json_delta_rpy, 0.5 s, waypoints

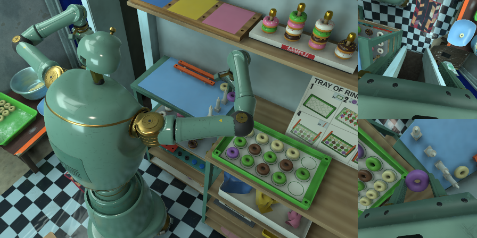R 531 -361 140, 1 0 -100, 53 85 0, 52. L 407 421 169, 0 0 -100, 1 100 0, 110. Base. Camera -356 -700 1105, 51 38 -77, 56 -83 -3

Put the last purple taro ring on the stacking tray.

{"right": {"position": {"x": -89.1, "y": -178.7, "z": -2.1}, "rotation": {"roll": 0.0, "pitch": 0.3, "yaw": -4.3}, "grip": 0.44}, "left": {"position": {"x": -0.1, "y": -0.1, "z": 0.1}, "rotation": {"roll": 0.1, "pitch": 0.0, "yaw": 0.0}}, "base": {"forward": 0.0, "left": -0.1, "turn_left": 0.0}}
